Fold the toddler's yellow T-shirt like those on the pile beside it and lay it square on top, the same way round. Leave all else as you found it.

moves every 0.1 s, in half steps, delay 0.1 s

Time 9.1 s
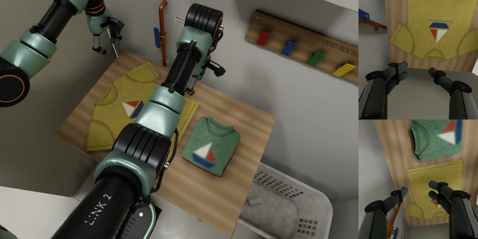C567 R516648345500600500442500418042t500470646i512529647m488529647e484601272 L443648382500600500455500411042t500530646i512471647m488471647e401603315

hold
hold
R497504500e503502503 L497506500e500502506
R497518500e503516503 L497518500e500516506
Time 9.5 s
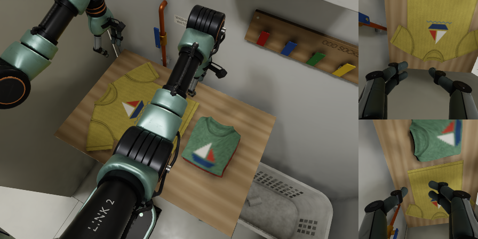C567 R517649344500600500442500418042t500470646i512529647m488529647e484601272 L444649381500600500455500411042t500530646i512471647m488471647e401604315

R499534499e503532503 L499534499e502532504
R500546497e503540503 L499546499e500542503
R500552497e503542503 L500552497e500544503
R500550497e501542501 L498550496e500542503
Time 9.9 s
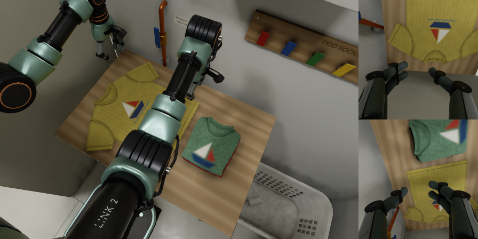C567 R517658344500600500442500418042t500470646i512529647m488529647e484609272 L444658382500600500455500411042t500530646i512471647m488471647e401612315

R499542499e503540503 L497544497e500540503
R499538499e503538503 L499540499e502538504
R497538497e503540503 L499538499e502538504
R497540497e503540503 L500538497e502538504
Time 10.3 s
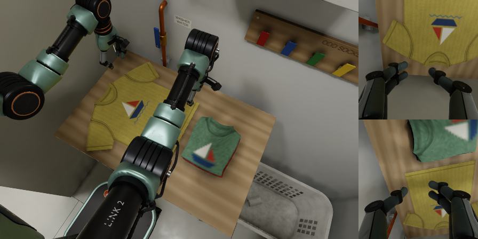C567 R516667344500600500442500418042t500470646i512529647m488529647e484618272 L444667382500600500455500411042t500530646i512471647m488471647e401621315

R500538497e503540503 L500536497e502540504
R500526497e503536506 L500526497e503536506
L499510499
hold
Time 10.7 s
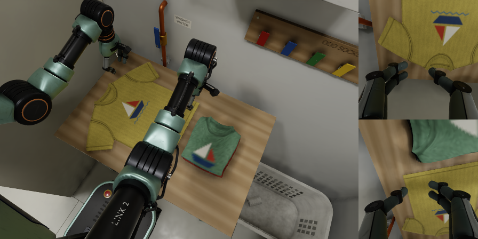C567 R517673344500600500442500418042t500470646i512529647m488529647e484626272 L444673381500600500455500411042t500530646i512471647m488471647e401629315

hold
hold
hold
R499518499 L497518497
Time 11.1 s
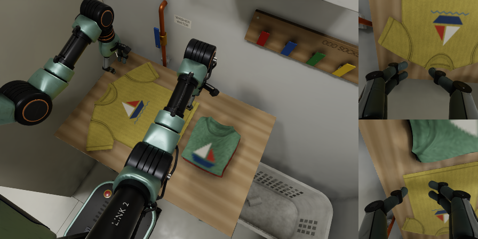C567 R516673344500600500442500418042t500470646i512529647m488529647e484625272 L444673382500600500455500411042t500530646i512471647m488471647e401628315

R496536499500498500500 L496536499
R494552497 L491552498
R494556497500498500500 L491558498
R493560496500498500500 L491562498
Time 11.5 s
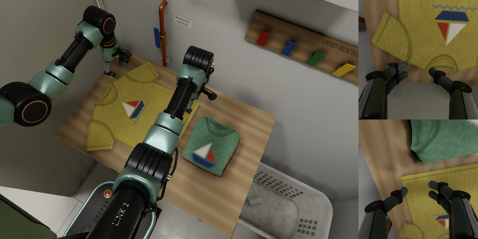C567 R516684344500600499444499417042t500470646i512529647m488529647e484626271 L443684381500600500455500411042t500530646i512471647m488471647e399630314

R493560496501496499500 L493558499
R494554497 L493552499
R494544497 L494546497
R496530499 L496532499
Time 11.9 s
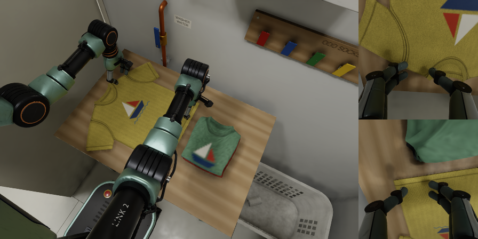C567 R515694344500600499445500417042t500470646i512529647m488529647e484627271 L441694382500600500455500411042t500530646i512471647m488471647e398630315

R499518499 L497518497
R500512497 L499512499
R500510497 L500510497
L500506497
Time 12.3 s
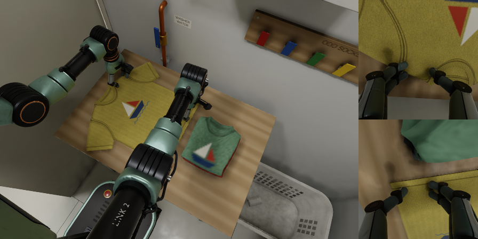C567 R514698344500600500445500417042t500470646i512529647m488529647e484626271 L441698382500600500455500411042t500530646i512471647m488471647e397630315

hold
hold
L499496499
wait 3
R497498497 L499496499
hold
hold
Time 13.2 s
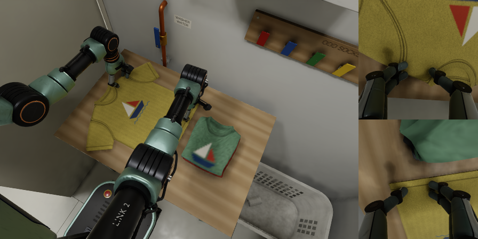C567 R514698344500600500445500417042t500470646i512529647m488529647e484626271 L441698382500600500455500411042t500530646i512471647m488471647e397630315

L499498499
hold
R499498499
R499500499 L499500499
L499502499
R500500497 L499502499
R500500497 L500500497
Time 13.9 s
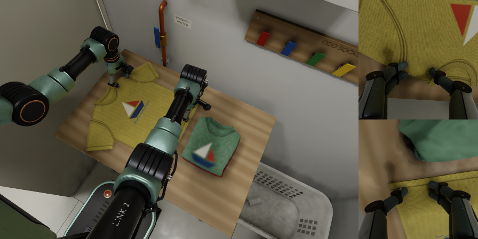C567 R514699344500600500445500417042t500470646i512529647m488529647e484626271 L441699382500600500455500411042t500530646i512471647m488471647e397630315

hold
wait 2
R499498499500498500500
hold
L498500496
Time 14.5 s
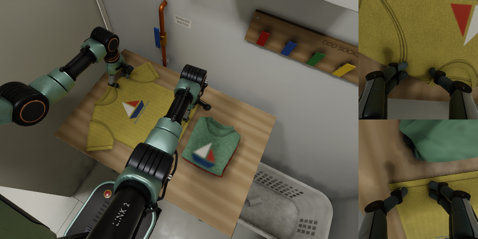C567 R514699344500600500446500416042t500470646i512529647m488529647e484626272 L441699382500600500455500411042t500530646i512471647m488471647e398630315

hold
hold
hold
R500502497 L500502497
Rt500501500i500499500m500499500
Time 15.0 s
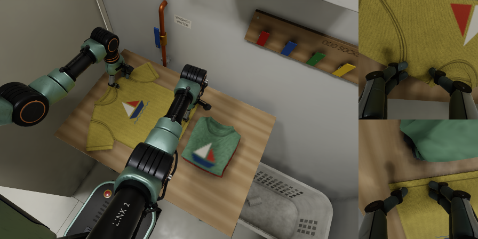C567 R514699344500600500446500416042t500470646i512529647m488529647e484626272 L441699382500600501455500411042t500530645i512471647m488471647e397630315

R500502497t500507499i500495499m500495499 L500502497t500493498i500505499m500505499
Rt500513497i500490498m500490498 Lt500487497i500510498m500510498
Rt500516495i500487497m500487497 Lt500482495i500514497m500514497
Rt500510497i500491498m500491498 Lt500487497m500510498
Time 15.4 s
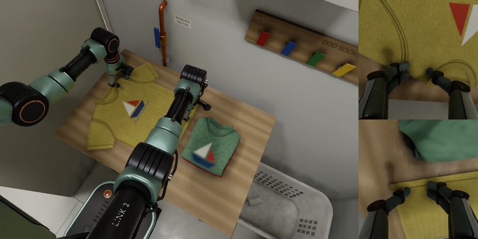C567 R514699344500600500446500416023t500481643i512521645m488521645e485625272 L441700382500600500455500411023t500519643i512479645m488479645e398630315

Rt500504499 Lt500494499i500506499
Rt500498502i500500501m500500501 Lt500502502i500500501m500500501
Rt500493503i500505502m500505502 Lt500509503i500494502m500494502
Rt500490503i500507502m500507502 Lt500512503i500491502m500491502
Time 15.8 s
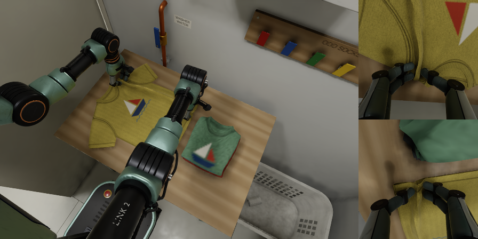C567 R514699344500600500445500416020t500481644i512519645m488519645e485626272 L441700382500600500455500411019t500517643i512482645m488482645e398630315

Rt500491502i500507502m500507502 Lt500511503i500491502m500492502
Ri500507501m500507501 Lt500509502i500493502m500493501
Rt500500501i500502501m500502501 Lt500504501i500497501m500498501
Rt500506499i500497500m500497500 Lt500496499i500503499m500504499
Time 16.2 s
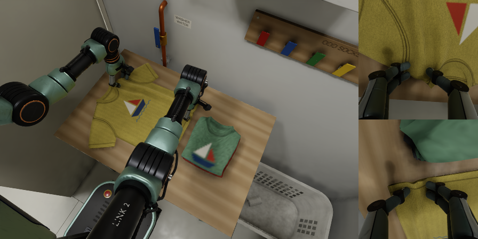C567 R514699344500600500445500416032t500475645i512524646m488524646e485625272 L441699382500600501455501411033t500525645i512476646m488475646e398630315

Rt500511497i500492498m500492498 Lt500488497i500508498m500509498
Rt500515495i500488497m500488497 Lt500482494i500513496m500514496
Rt500512495i500489497m500490497 Lt500481492i500515495m500515495
Rt500507498i500493499m500493499 Lt500486495i500513497m500512497
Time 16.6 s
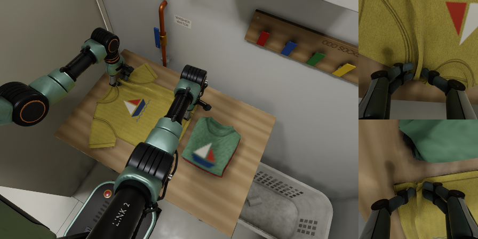C567 R514700344500600499446500416008t500489641i512514644m488514644e485626272 L441700382500600500455500411005t500509640i512487643m488487643e398630315

Rt500502500i500497500m500497500 Lt500495499i500506499m500506499
Rt500499502i500500501m500500501 Lt500501502i500502501m500502501
Rt500500502i500499501m500499501 Lt500501502i500501501m500501501
Rt500501500i500498500m500498500 L499498499t500502502i500500501m500500501
Rt500504499i500496499m500496499 Li500501501
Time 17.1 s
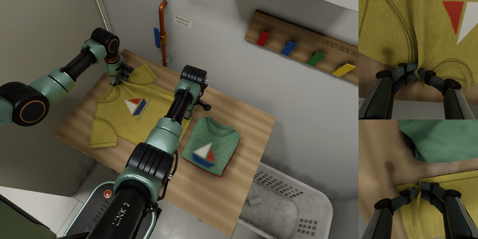C567 R514699344500600500445500416003t500491642i512511644m488511644e485626272 L441700382500600500455500411001t500508642i512490644m488490644e398630315

Rt500508497i500493498m500493498 Lt500496499i500503499m500504499
Rt500509496i500492497m500492497 Lt500494498i500505499m500506499
Rt500514493i500488495m500488495 Lt500487494i500510496m500511496
Rt500517491i500485494m500486494 Lt500485492i500513495m500513495
Rt500519489i500483492m500484493 Lt500481490i500515493m500515493
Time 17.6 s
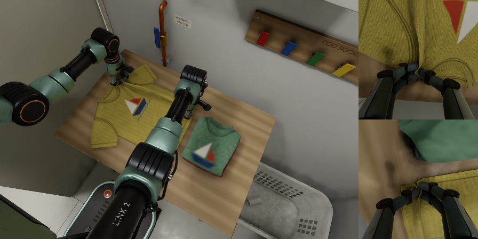C567 R514699344500600500445500416000t500494641i512508644m488508644e485626272 L441700382500600500455500411000t500506642i512493644m488493644e398630315

Rt500519489i500483492m500483493 Lt500481489i500516493m500516493
Rt500520488i500483492m500483492 Lt500480488i500517492m500516492
Rm500483492 Lt500480488m500517492
Ri500483492
hold
Lm500517491
Ri500483491
R498496496501500501500 L497498497
R495488490506502503500 L494488492503500497500
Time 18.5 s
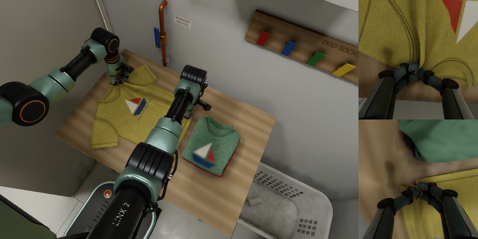C567 R514699344500600500445500416000t500494642i512507644m488507644e484626271 L441699382500600500455501411000t500505642i512493644m488494644e398630315

R492476485511502502500 L492476485504500493500
R491466478513502501500 L489466479507500490500
R489462476511502502500t500520488 L486462477505500491500i500518491
R488462475511502502500 L485460475505500491500
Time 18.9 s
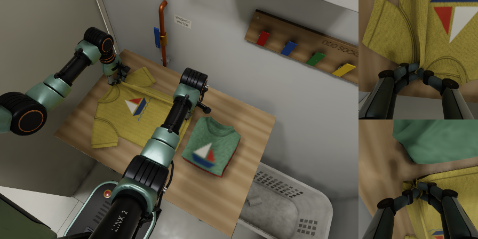C567 R512694341499600508444506417000t500494642i512507644m488507644e480634263 L439694378506600504455506411000t500505642i512493644m488494644e394636308

R488460475511502502500m500482491 L486460477504502493500t500479487
R486458474511500502500 L486458474505502494500
R486456471510500504500 L485456472505500494500
R485456470509502502500 L485456470504500493500
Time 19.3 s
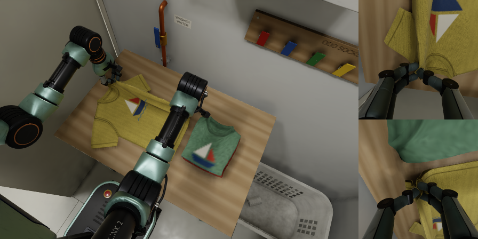C567 R510685336497599516443512418000t500494642i512507644m488507644e476639256 L437685374511599508455512412000t500505642i512493644m488494644e390641301

R486454468510502501500 L483456468504502493500
R483456468511502502500 L483456468504502493500
R483456468510502504500 L482456470504500493500
R483458468509500502500 L482456470504500493500
